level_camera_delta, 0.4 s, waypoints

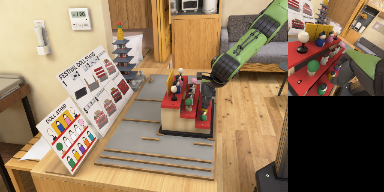R 203 481 875, -11 99 4, -1 -4 100, 17, tips 14 24 125, 15 69 126, 7 44 70, -10 40 64. Base. Camera 592, -3 45 89, 100 7 0

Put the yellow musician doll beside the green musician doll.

R501498500500500500499t500500500i500500500m499500503r501500503 B500500500
